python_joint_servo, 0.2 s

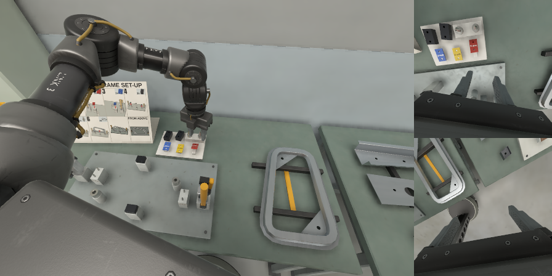R joints -6 128 10 130 -65 30 143, 343 -456 401, 0 0 -100, 0 -100 0, 110. L joints 97 29 -114 95 -69 5 -30, 543 242 177, 0 0 -100, -10 -100 0, 46. Torso joints 827. Base. Head 22 50. Camera 122 29 718, 60 24 -77, 38 -93 0
right.servo_j([-0.099, 2.241, 0.178, 2.272, -1.132, 0.521, 2.488])
right.gripper.move(0.110)
left.servo_j([1.697, 0.511, -1.988, 1.655, -1.209, 0.084, -0.532])
left.gripper.move(0.046)
torso.move(0.827)
base.move(0.000, 0.000, 0.000)
head.move(0.386, 0.871)

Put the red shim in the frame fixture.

right.servo_j([-0.100, 2.240, 0.178, 2.272, -1.132, 0.521, 2.487])
left.servo_j([1.639, 0.526, -1.979, 1.550, -1.198, 0.067, -0.390])
head.move(0.384, 0.871)
